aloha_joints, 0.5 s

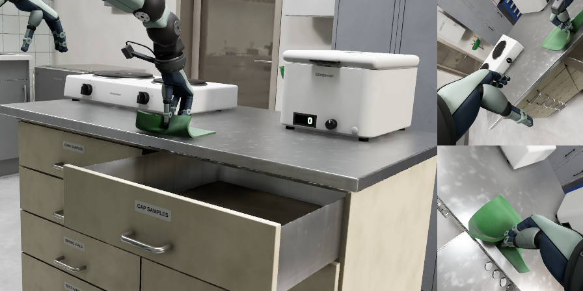R joints 136 -7 -18 81 -25 -33 7, 590 -222 195, -29 -4 -95, 95 9 -30, 0, tips 13 35 106, 19 43 106, 2 41 106, -11 38 102. L joints 151 13 67 108 67 -17 3, 461 35 337, 0 0 -100, -100 0 0, 81, tips 13 10 103, 18 -89 104, 3 -89 105, -11 -90 102. Torso joints 664. Camera -292 -1030 388, 78 59 -20, 61 -79 5
[2.637, 0.233, 1.172, 1.877, 1.168, -0.301, 0.051, 1.00, 0.013, 0.010, 0.103, 0.018, -0.089, 0.104, 0.003, -0.089, 0.105, -0.011, -0.090, 0.102, 2.366, -0.118, -0.317, 1.420, -0.432, -0.580, 0.121, 0.00, 0.013, 0.035, 0.106, 0.019, 0.043, 0.106, 0.002, 0.041, 0.106, -0.011, 0.038, 0.102, 0.664]

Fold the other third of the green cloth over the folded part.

[2.638, 0.233, 1.172, 1.877, 1.168, -0.302, 0.052, 1.00, 0.013, 0.010, 0.103, 0.018, -0.089, 0.104, 0.003, -0.089, 0.105, -0.011, -0.090, 0.102, 2.304, -0.093, -0.300, 1.304, -0.432, -0.691, 0.143, 0.00, 0.018, 0.077, 0.081, 0.014, 0.018, 0.092, 0.005, 0.028, 0.098, -0.011, 0.038, 0.102, 0.664]
